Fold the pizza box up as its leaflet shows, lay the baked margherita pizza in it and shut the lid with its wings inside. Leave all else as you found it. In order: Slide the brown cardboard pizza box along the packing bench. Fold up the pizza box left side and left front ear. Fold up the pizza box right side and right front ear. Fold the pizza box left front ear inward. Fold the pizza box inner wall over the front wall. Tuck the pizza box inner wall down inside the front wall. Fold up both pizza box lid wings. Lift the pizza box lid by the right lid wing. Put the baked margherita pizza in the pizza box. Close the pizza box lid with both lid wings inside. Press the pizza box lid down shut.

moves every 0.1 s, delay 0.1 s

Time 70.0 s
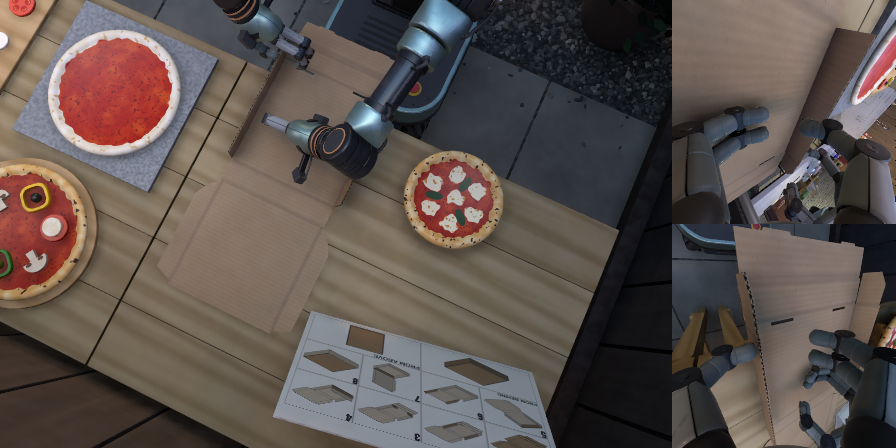C581 R483758374543586474579450464051t500465629i512533632m488533631e490727453 L479760339449574544424437516029t500524630i512478631m488477630e555698374

R510503494498500494500 Li500476506
R509504495499500495500t500506499 Li500477506
R507505496499500495500t500504501
R505505497499500496500t500502502
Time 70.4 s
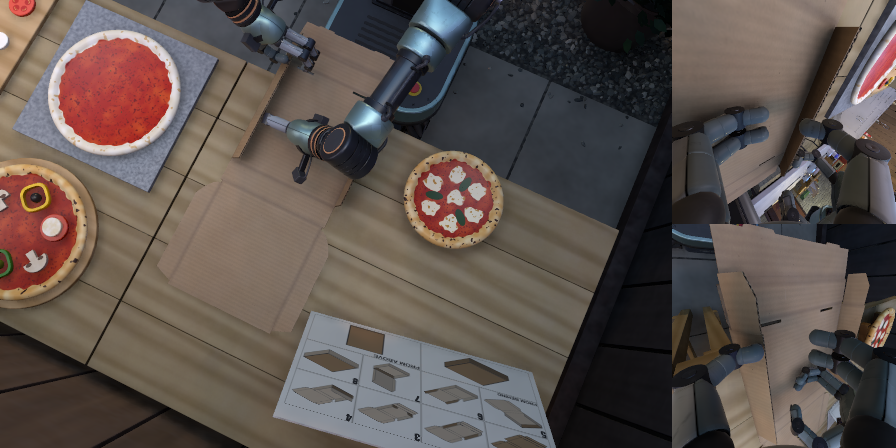C581 R486758372550582471575443466044t500472627i512533632m488533631e489727453 L479760339449574544424437516029t500524630i512478631m488477630e555698374

Rt500499502
Rt500498502
Rt500496503 Li500477506
Rt500495503
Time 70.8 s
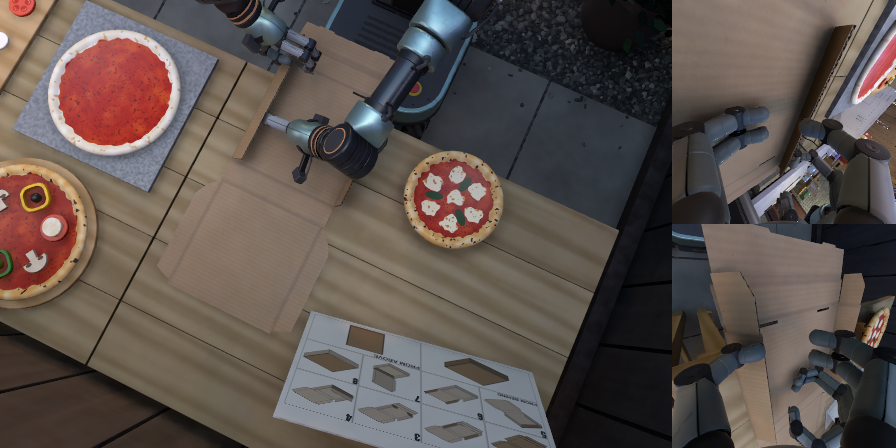C581 R486758372551580470574441467043t500473628i512533632m488533631e489727454 L479760339449574544424437516029t500524630i512478631m488477630e555698374

R501504498t500494503
R501506499t500493503
R501508499t500493504 Li500478506
R501509499t500492504
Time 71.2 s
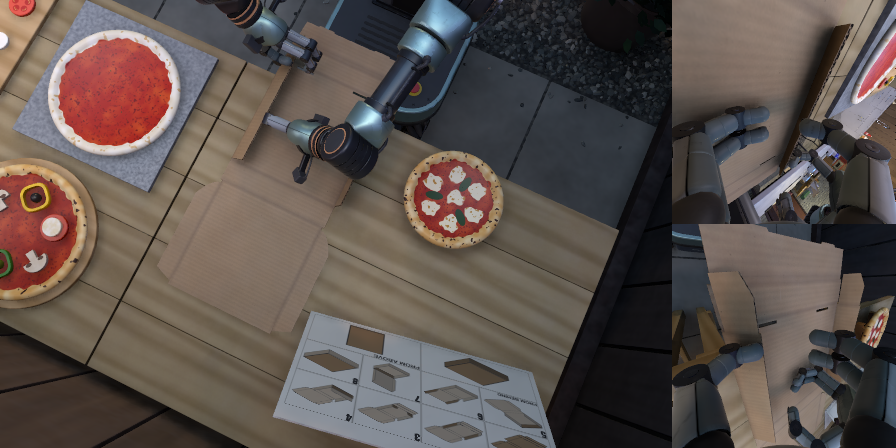C581 R487758371551580470574441467046t500470629i512533632m488533631e489727454 L479760339448574544424437517029t500524630i512478631m488477630e555698374

Rt500493504
R501507499t500493504 Li500478505
Rt500492504
hold
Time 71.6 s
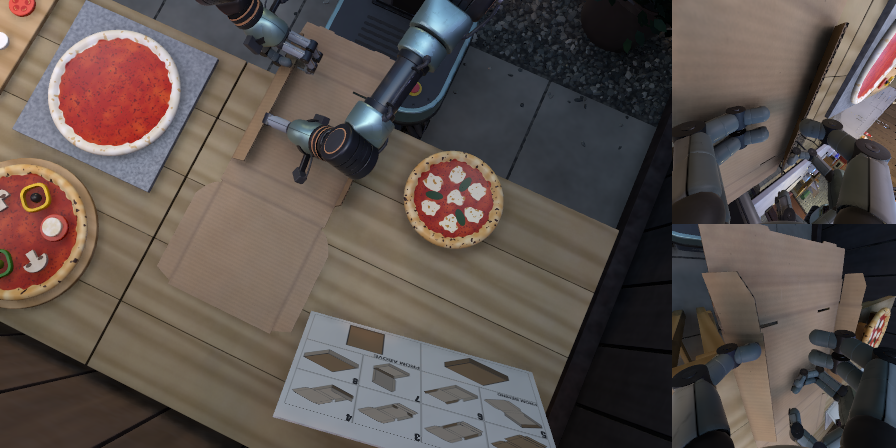C581 R487759371551580470574441467047t500468630i512533632m488533631e489727454 L479760339448574544424437517029t500524630i512478632m488477630e555698374

Rt500492504
R498503500501500501500t500492504
R495496501503502503500t500492504 L504514506
R491495503504502506500 L504513506
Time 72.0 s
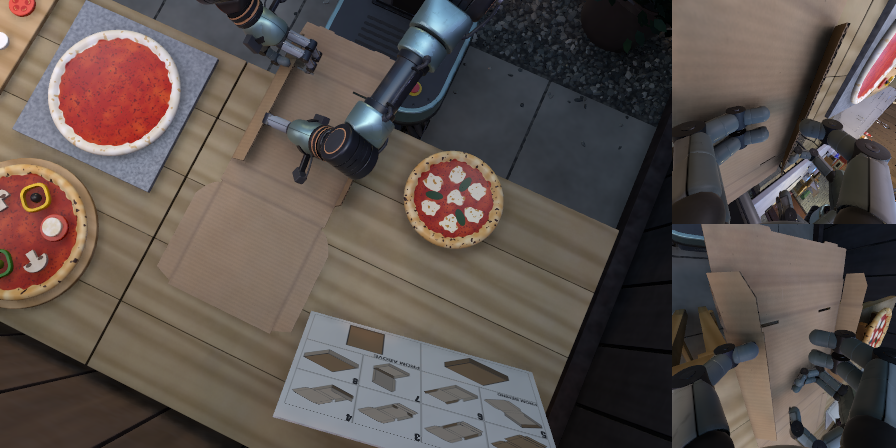C581 R486758372549582470575443466052t500464632i512533632m488533631e489727454 L479760339448574544424437517029t500524630i512478632m488477630e555698374

R487500505505501508500 L504512507
R485505506504500508500t500499500
R485508507503500505500t500502499 L504511507i500479504
R487508509502503502500t500504498
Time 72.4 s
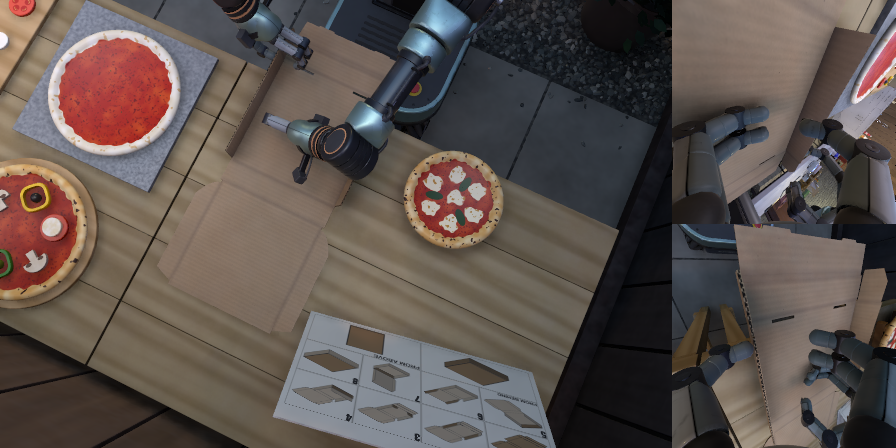C581 R481758374540588475580453462056t500460634i512533632m488533631e490727453 L479759339448573544424437516029t500524630i512477632m488477630e555699375

R493505510503507499500t500505497 L504510506i500480504
R497503511503511497500t500504498 L505510506
R499503511503512497500t500503499 Li500481503
R501503511504512497500 Li500482503
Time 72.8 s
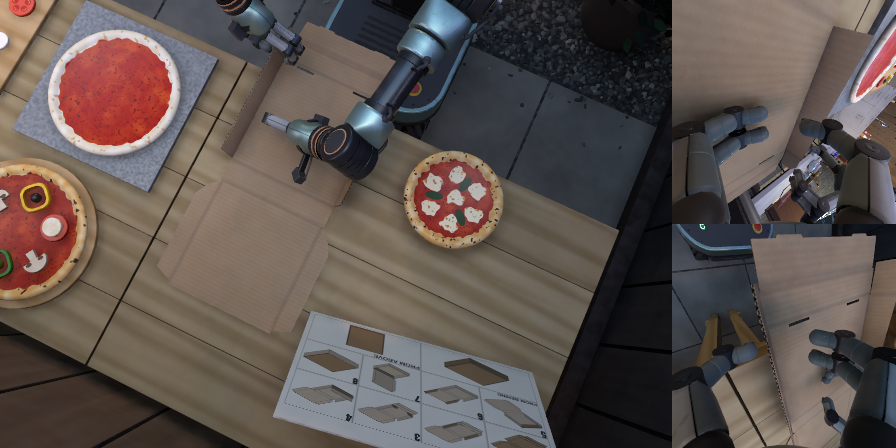C581 R478759378539588474575453453051t500464631i512533632m488533631e487728458 L479759339448573544425436516030t500524630i512476632m488477630e555699375

R504503509504512497500
R505504507503512497500 Li500483503
R506504507503512496500
R506504508504512496500 Li500484503
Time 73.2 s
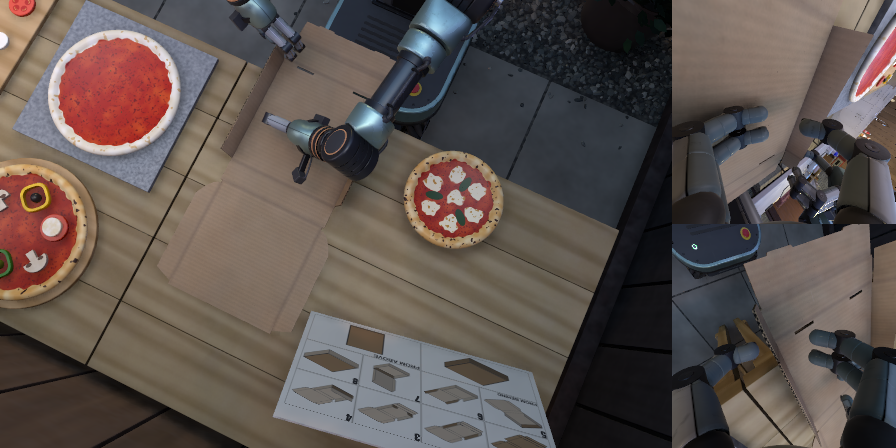C581 R480761382538588471561453436050t500466631i512533632m488533631e489729464 L479759339448573545425436517030t500524630i512476632m488477630e555699375

R506503507504512497500
R505503505502509498500 Li500484503
R503501502501504499500 Li500485503
hold
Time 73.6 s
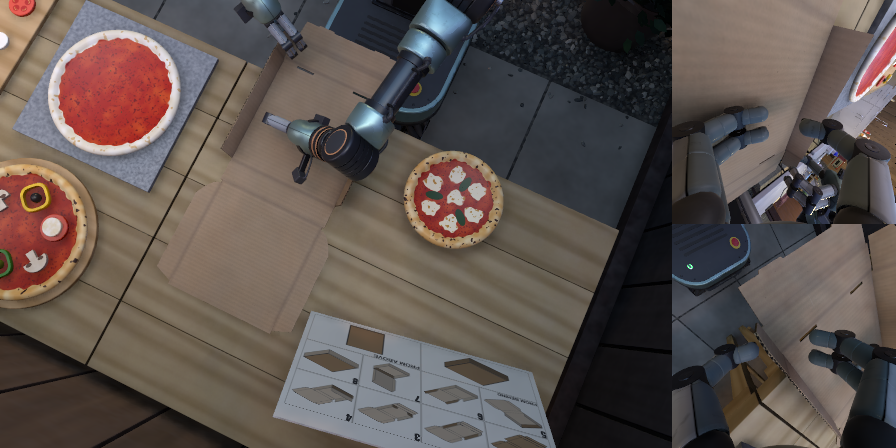C581 R482762384537588469548453426050t500466631i512533632m488533631e492730469 L479759339448573545425436517030t500524630i512477632m488477630e555699375

Li500485503
hold
R503499499500501499500 Li500485503
R507497496500505498500
R510496494501508497500 Li500486503
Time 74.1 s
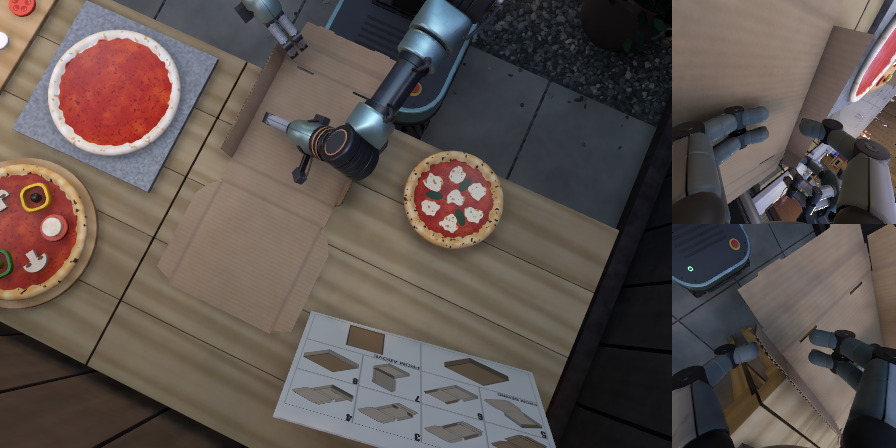C581 R483762384537587469547453425050t500466631i512533632m488533631e492730469 L479759339448573545425436517030t500524630i512477631m488477630e555699375

R510496493501510495500
R509496492501511494500
R508497491502511494500 Li500485504
R506497490502511494500
